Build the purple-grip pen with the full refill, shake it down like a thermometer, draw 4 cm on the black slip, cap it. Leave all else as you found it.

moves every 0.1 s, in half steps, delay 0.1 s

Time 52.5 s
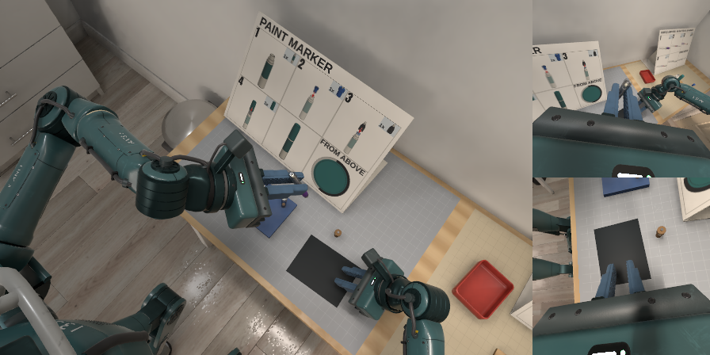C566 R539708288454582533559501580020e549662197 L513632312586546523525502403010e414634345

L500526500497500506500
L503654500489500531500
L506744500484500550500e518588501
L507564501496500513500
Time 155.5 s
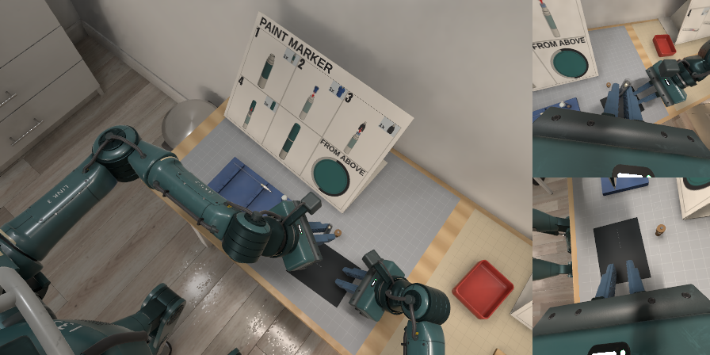C566 R540708288454582534560501580020e549662196 L531678302566572522531500405010e437653332

R499536501 L524586479496498513500e528526472
R497538500 L514572489
R499528499 L506556497500500503500
R500514497 L499542501
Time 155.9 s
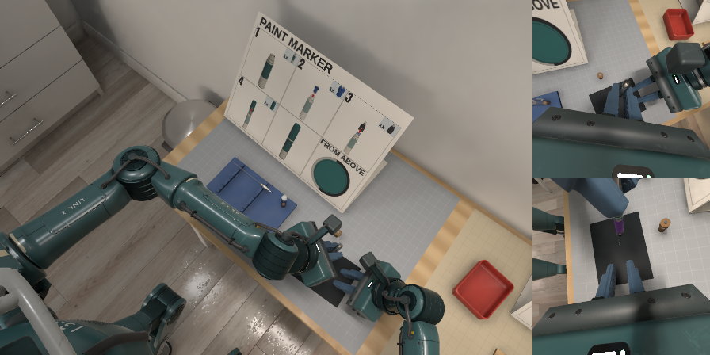C566 R540715288454582534560501580020e548665196 L536694299560577521533500406010e440659328

L499532501
L499518501
hold
hold
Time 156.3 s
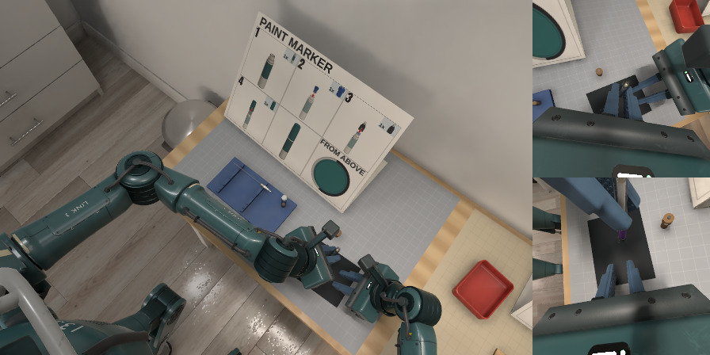C566 R539716288454582534560501580020e548665196 L535700299559578521533500406010e440661328

hold
hold
hold
L500496500
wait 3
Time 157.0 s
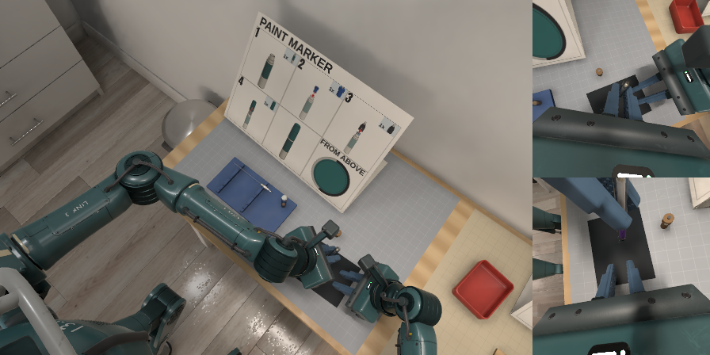C566 R540716288454582534560500580020e548665196 L535699299559578521533500406010e440661328

hold
R500504500
hold
R500506500
R500506500
R500506500
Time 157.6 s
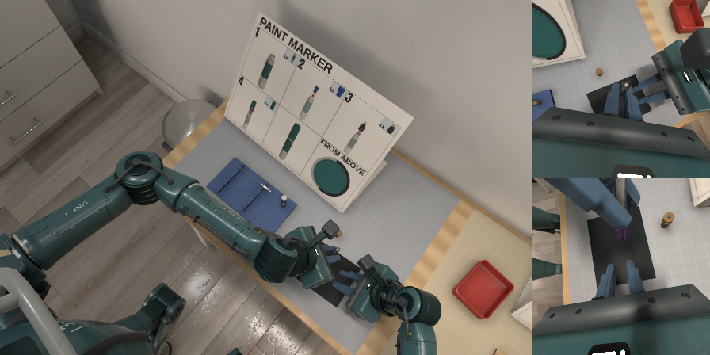C566 R540717288454582534560501580020e548665196 L535699299559578521533500406010e440661328

R499504501
R499504501
R500504500
hold
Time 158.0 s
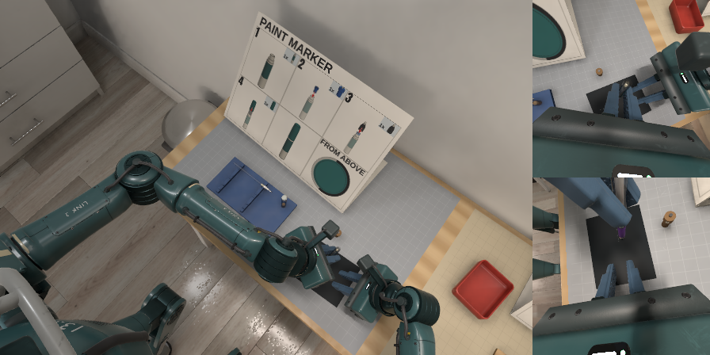C566 R539718288454582534560500580020e548666196 L535699299559578521533500406010e440661328

hold
L500502500
R500506500 L500506500
L501508501
L501506501
hold
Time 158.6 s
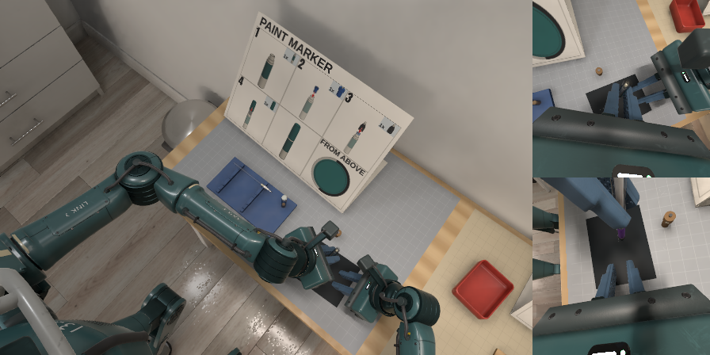C566 R539718288454582534560500580020e548666196 L535700299559578521533500406010e440662328

L501502499
L500502500
R500504500 L500504500
hold
R500506500
L497504503
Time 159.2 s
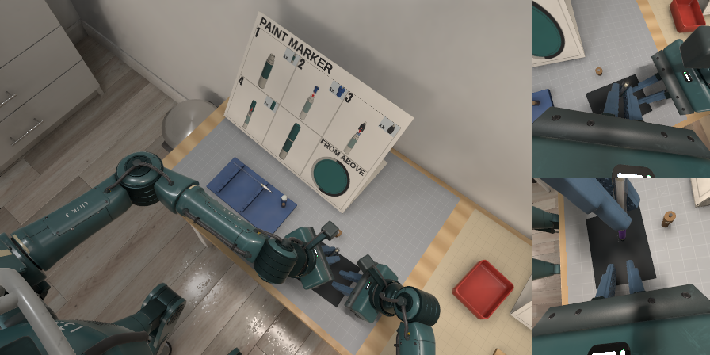C566 R539718288454582534560500580020e548666197 L535701299560577521533500406010e440662328

L492504508
L486504511
L486502511
L486502511
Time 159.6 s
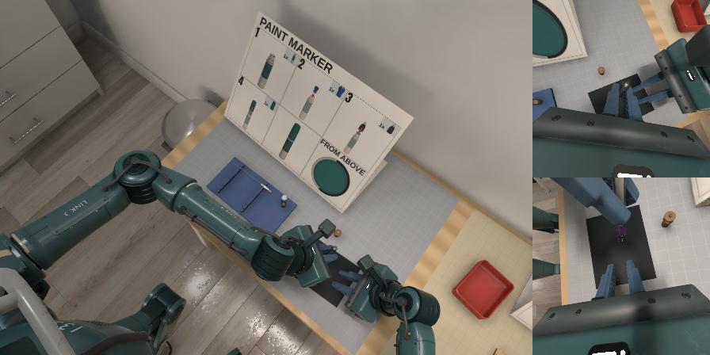C566 R539718288454582534560500580020e548666197 L533701300560577521533500405010e438662330

L484504513
L486502511
L486502511
R500504500 L486502511
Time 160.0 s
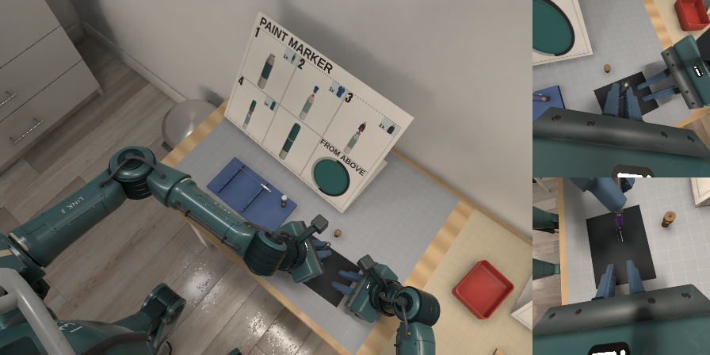C566 R539718288454582534560500580020e548666197 L530701302560577521533500406010e435662332

L486502511
R500506500 L484502513
L486502511
L490502510
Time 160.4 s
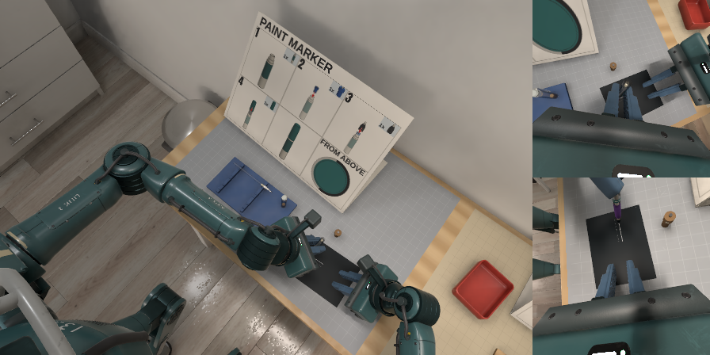C566 R539718288454582534560500580020e548666197 L527701305560578521533500406010e432663335

hold
L499502501
hold
hold
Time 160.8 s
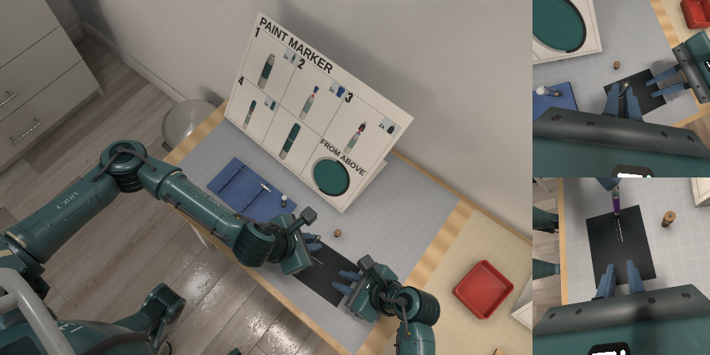C566 R539718288454582534560500580020e548666197 L526701305560578521533500406010e431663335

R500502500 L501498501
R500496500 L503494500
R500484500 L503482500
R500474500 L501472499
R500480500 L499478499
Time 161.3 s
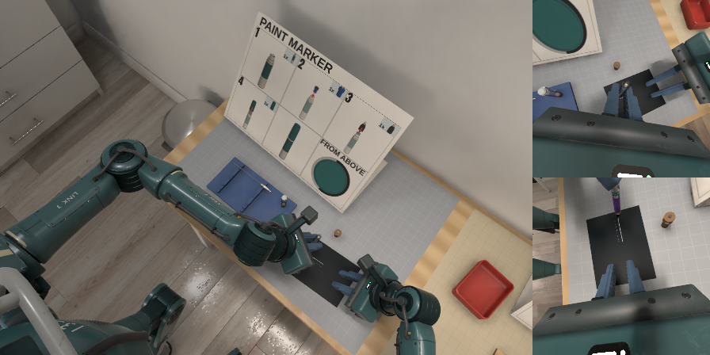C566 R539715288454582534560500580020e548665196 L526698306559578521533500406010e431661335

R500492500
hold
hold
R500468500500500500508 L490460504490494501500
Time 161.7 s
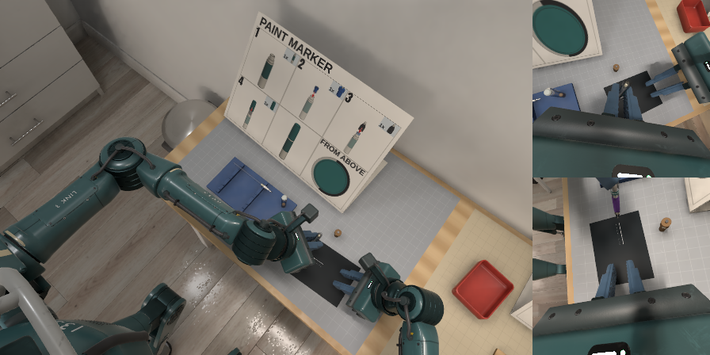C566 R539714288454582534560500580020e548664196 L526696305559578521533500406010e431661335

R499436504499498499500 L476424510476490504500e483464517
R492418514501484493500 L453426516458482508500
R480428525503468486500 L436458518442474510500
R475454537503456480500 L428482518434468513500
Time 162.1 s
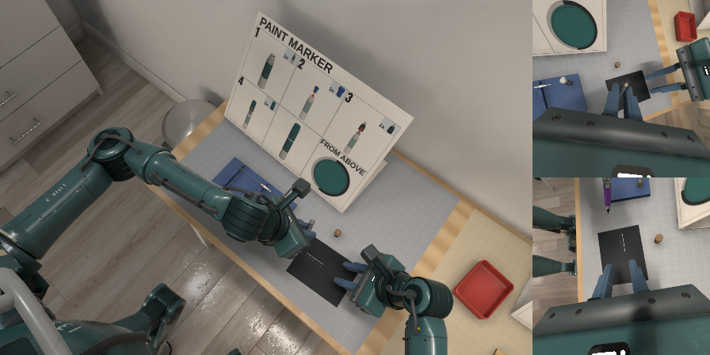C566 R538700290455584530551497586028e549659201 L518684308554584506545477414010e425657340

R469472545501448476500 L425484518431468513500
R469490548503446475500 L428486518429468514500
R470498547503446475500 L431488518431468513500
R472500548503446475500 L431492521431468513500
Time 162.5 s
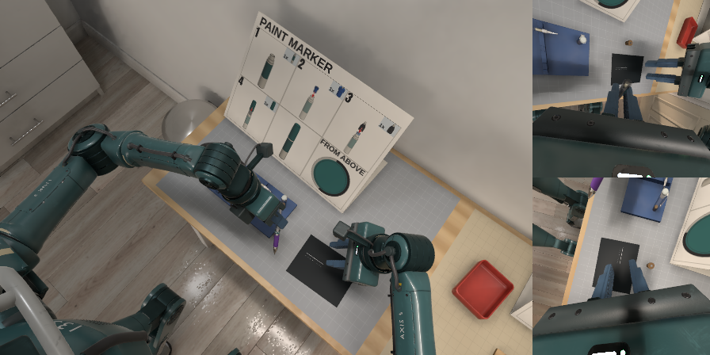C566 R532696300462591515514489598028e548656218 L503680312548584475565447446010e411665345

R469496551503446475500 L432498525431468513500
R469496551503446475500 L435504528432468514500
R470498550503444475500 L435506531431468513500
R473496550503446475500 L439508535431468513500e412538494
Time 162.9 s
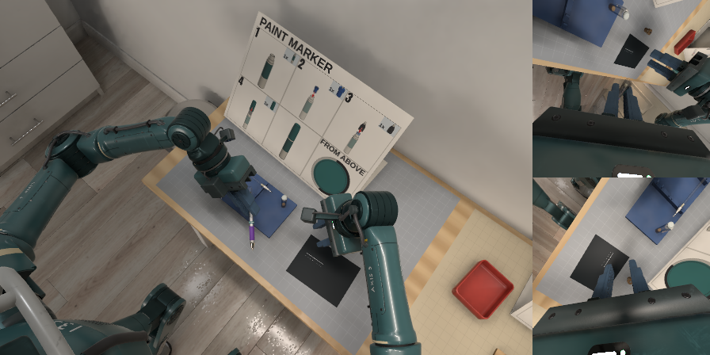C566 R526696310476597504472489595028e542652234 L489680317550569448578438493010e393674346

R473496550504446473500 L441510540431468513500
R473496550506446475500 L445514541434470513500
R472496551504448476500 L445516541432470511500
R466502554501456479500 L443518545431468513500
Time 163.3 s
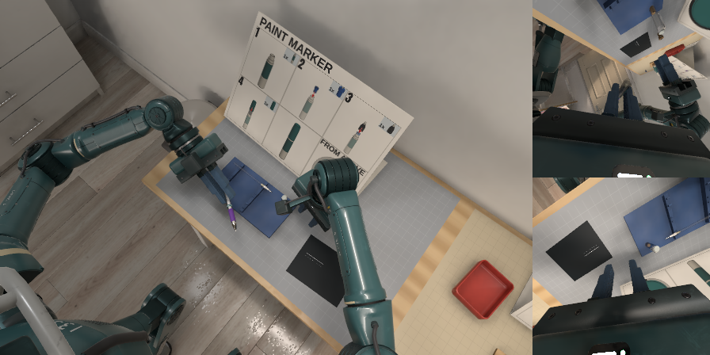C566 R520695321493600501436495577028e534648247 L477682326559543432580454540010e376682343

R460510554501468484500 L445516547434468513500
R462514544503482492500 L449514545438472511500
R467514533 L453514541443474508500
R473514521 L462512535455480508500
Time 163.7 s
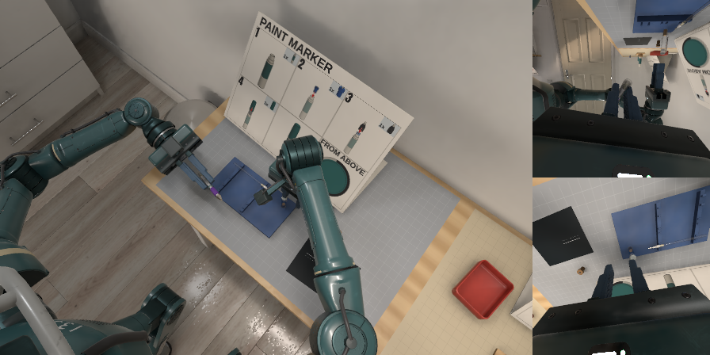C566 R513697330500600501425500566028e525647257 L466685336571517432570486570010e361686337

R479510516500500500500 L473512527466484506500
R487506510 L486506514482492504500
hold
L500500500500500500500
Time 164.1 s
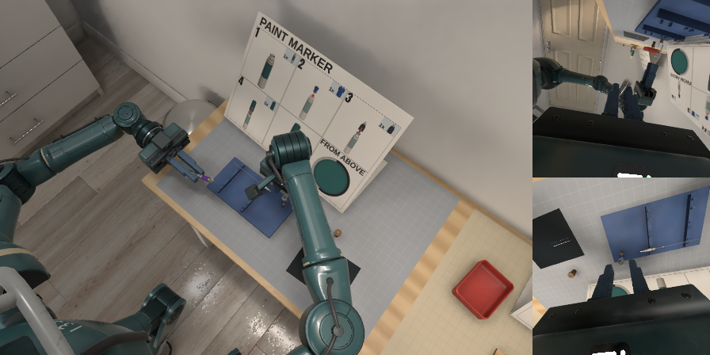C566 R510699332500600501425500566028e522648259 L462686340576509435565500576010e357686335

hold
hold
R501524499
R500546497
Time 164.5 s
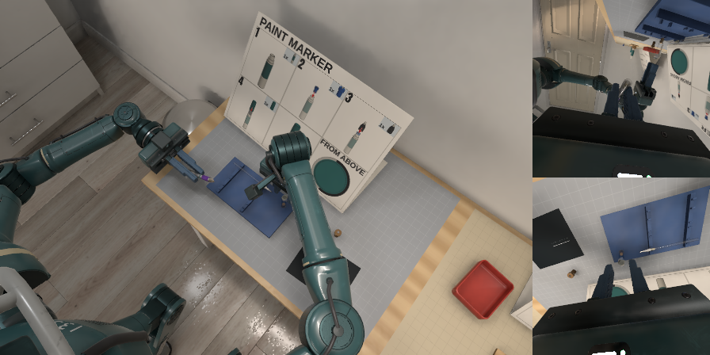C566 R510700332501600501425500566028e523649259 L462687340576509435565500576010e357686335

R499550499
R497534500
R497518500
hold
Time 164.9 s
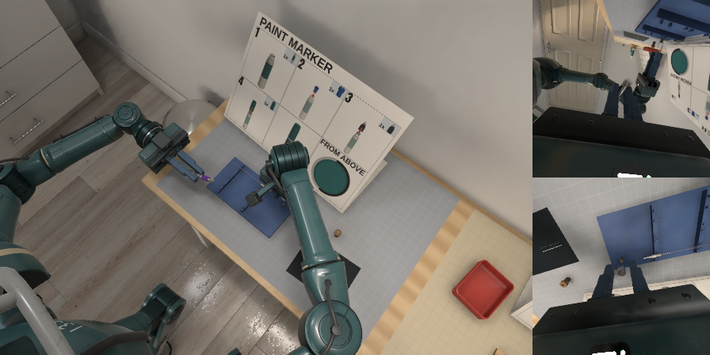C566 R510708332500600501425500566028e523653259 L462687339576509435565500576010e357686335

R500500500
R500500500500500500472
hold
hold
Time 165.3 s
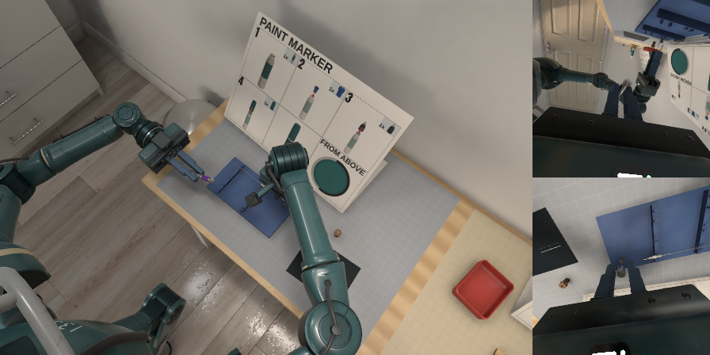C566 R510708332500600501425500566014e523653259 L462687339576509435565500576010e357686335

hold
hold
hold
R500474500
R500448500
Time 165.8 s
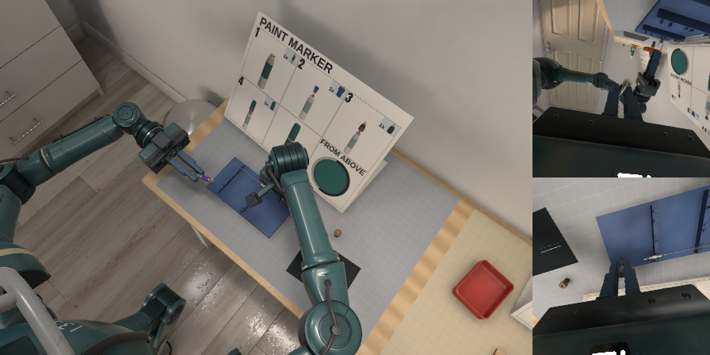C566 R510706332500600501425500566012e523652259 L462687340576509435565500576010e357686335

R497422500503500503500
R492412497506500508500
R480414492513500516500
R470428487520500523500
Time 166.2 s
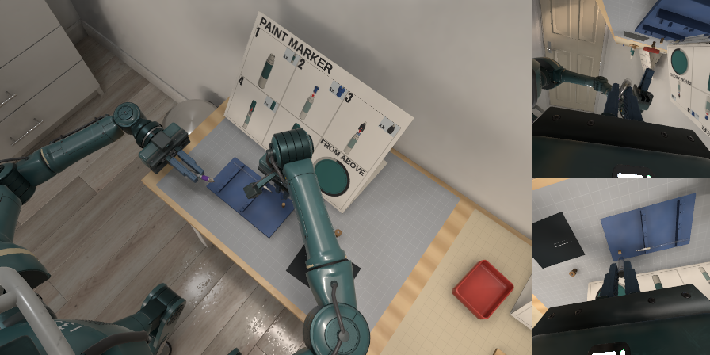C566 R507689331495600506425492566012e526644256 L462687340576509435565500576010e357686335

R465444484523500528500
R462454482524500530500
R462460482524500530500
R462460482523500528500
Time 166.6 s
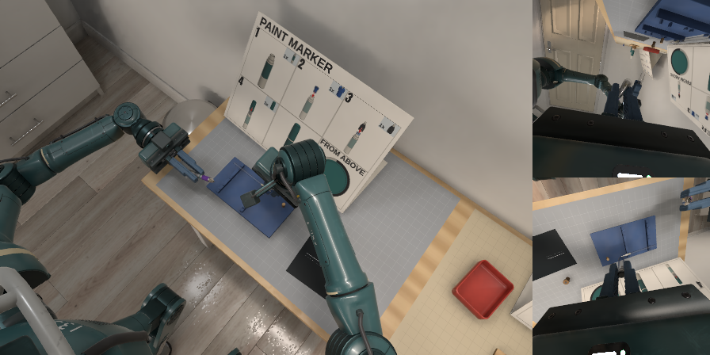C566 R500679328475594523429466562012e534646247 L462687339576509435565500576010e357686335

R462460482523500528500
R462458482523500528500
R465458482524500530500
R465460482524500530500
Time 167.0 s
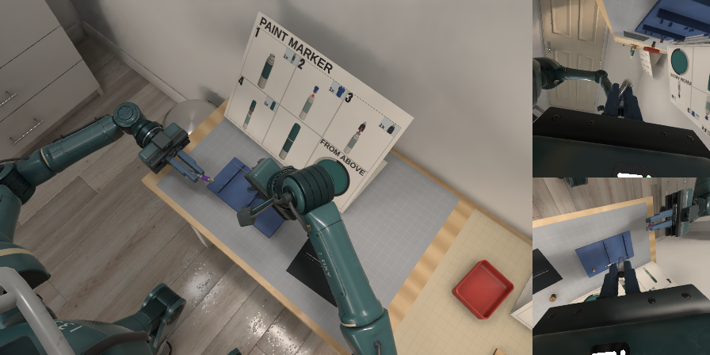C566 R492670324458582538439443554012e540652238 L462687339576509435565500576010e357686335

R463462483524498530500
R460466486521498527500
R460484497516500518500
R463506508508500511500
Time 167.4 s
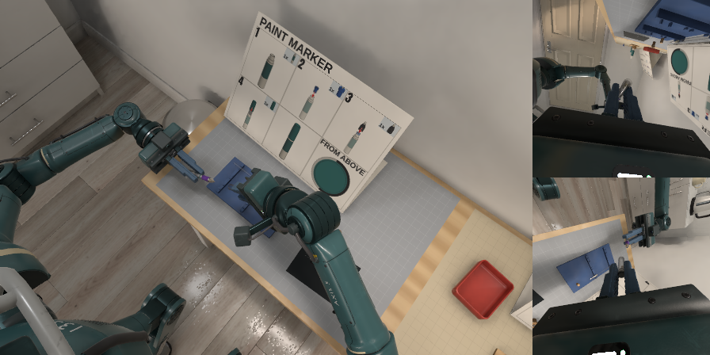C566 R484664322444566550450425544012e542658233 L462687339576509435565500576010e357686335

R470518516
R480520514501500501500
R492512508
hold
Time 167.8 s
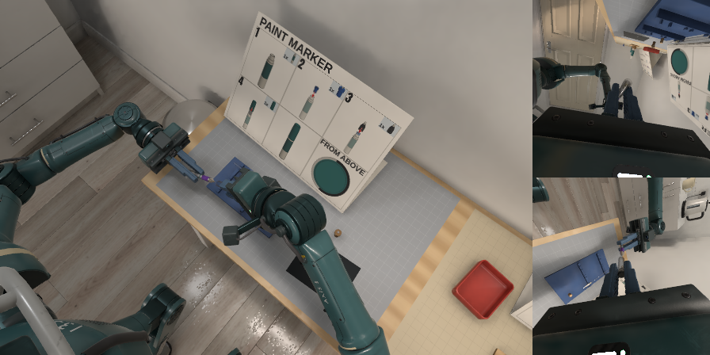C566 R479667324442564551452423543012e540661235 L462687339576509435565500576010e357686335

R500500500
hold
R499500501
R493504507
R486510511499500499500
R480518517
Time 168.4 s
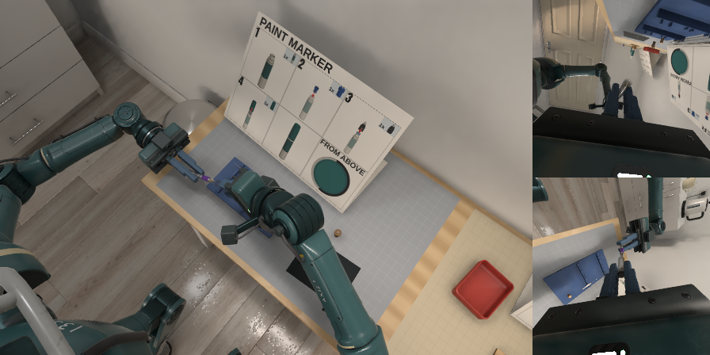C566 R478668325443564551452423543012e540661236 L462687339576509435565500576010e357686335

R477522520
R475528523
R475530523
R475530523
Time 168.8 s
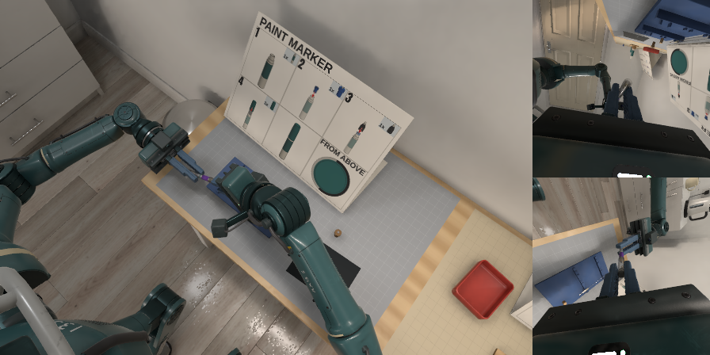C566 R473673329443565550451424543012e537663240 L462687340576509436565500576010e357686335

R475528523
R476528521
R477526520
hold
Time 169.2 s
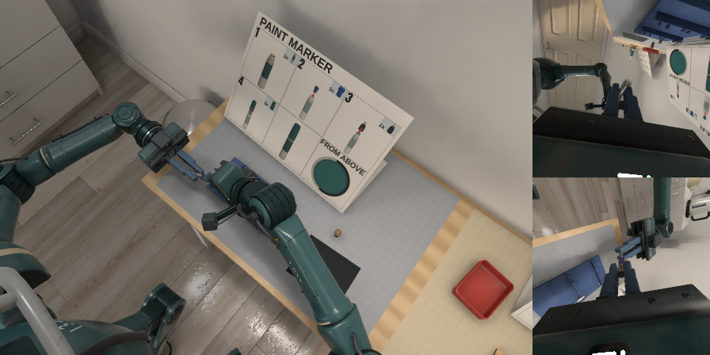C566 R469678333443565550452424543012e534665244 L461688341576509436564500577010e357686335

R487514507
R489510503
R492510503
hold
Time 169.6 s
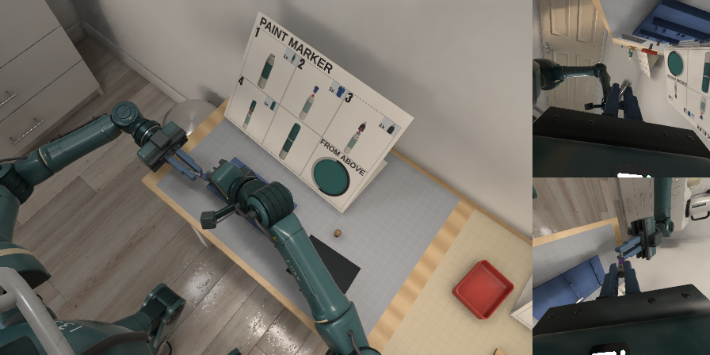C566 R469678334443565550452424543012e534665244 L461688341576510436564500577010e356686335

R490510504
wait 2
R499500499
hold
R500500497
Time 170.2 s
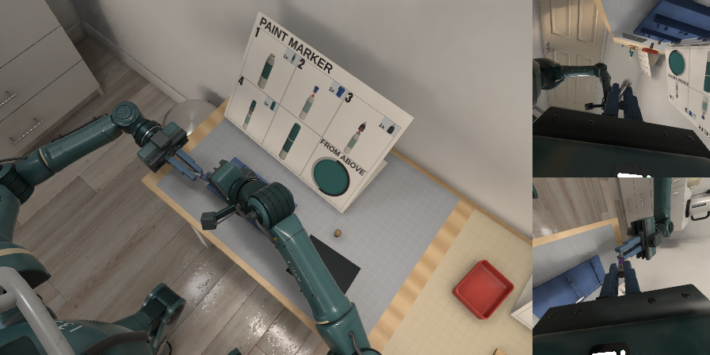C566 R470677333443565550452424543012e535664243 L462687340576509436564500577010e357686335

R501498496
R507494493
R508492492
hold
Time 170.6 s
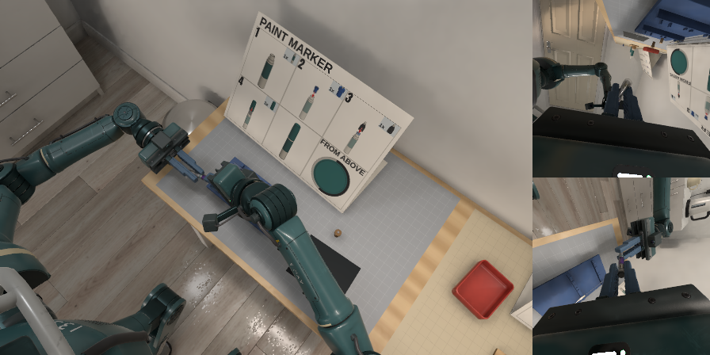C566 R470676332443565550452424543012e535664242 L462687339576509436565500576010e357686335

hold
R504496499
hold
R500500500
L497502503
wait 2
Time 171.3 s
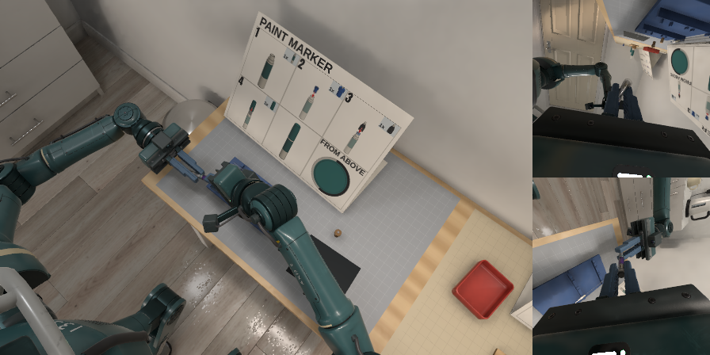C566 R470676332443565550452424543012e535664242 L462687339576509436565500576010e357686335

R500500500
hold
hold
hold
R500500500500500500519
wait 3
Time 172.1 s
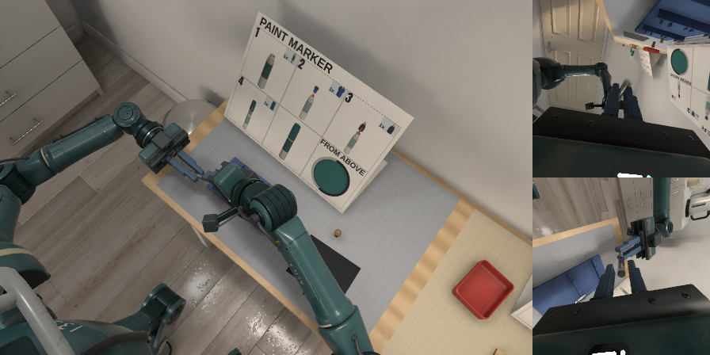C566 R470676332443565551452424543031e535664242 L462687340576509435565500576010e357686335

hold
R514486489
R535466473
R557458455
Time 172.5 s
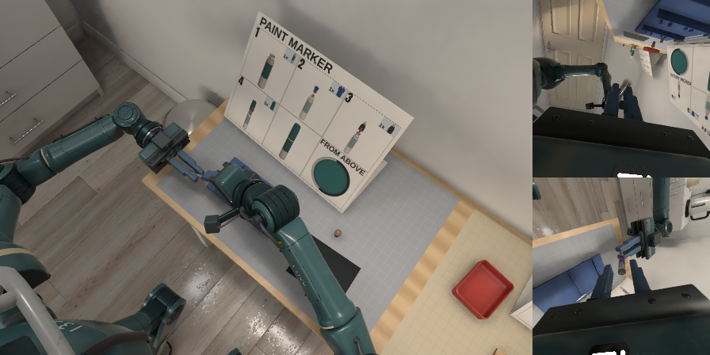C566 R474673329443565551452424543031e537663240 L462687340576509435565500576010e357686335

R569468439
R575482434 L507506499506500506500
R578492431 L518518499511500514500
R572500436 L527528499518500521500
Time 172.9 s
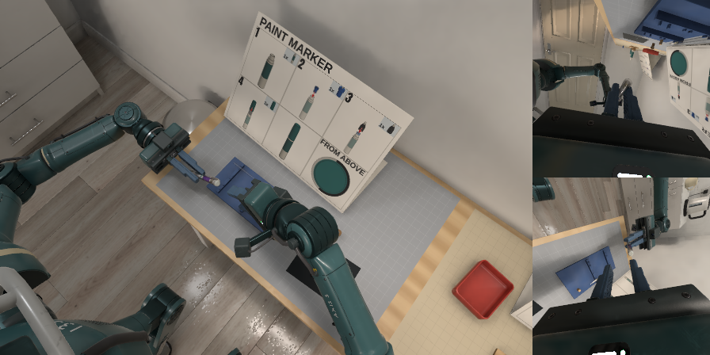C566 R489668316443565551452424543031e544662225 L464688339575514436565500576010e358686336

R566502445 L531532497523500528500
R544502465 L533532499524500530500
R520502483 L533532499525500528500
R503502497 L531534500525500528500
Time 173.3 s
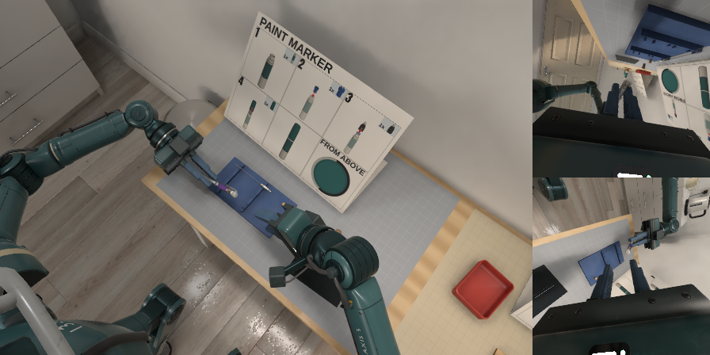C566 R498669308443565551452424543031e547663215 L471695339570540440565500576010e365682340

L528532500525500531500
L528536500524500530500
L528544500524500527500
L521548501518500521500
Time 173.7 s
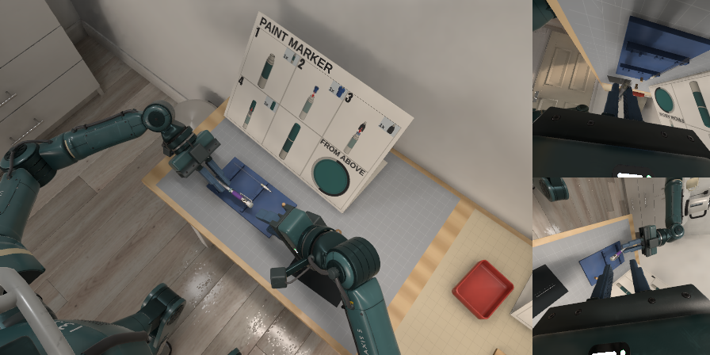C566 R498669308443565550452424543031e547663215 L477703338559563449566500576010e374679344

L510546501511498511500
L501542499
L499534499
L499520499
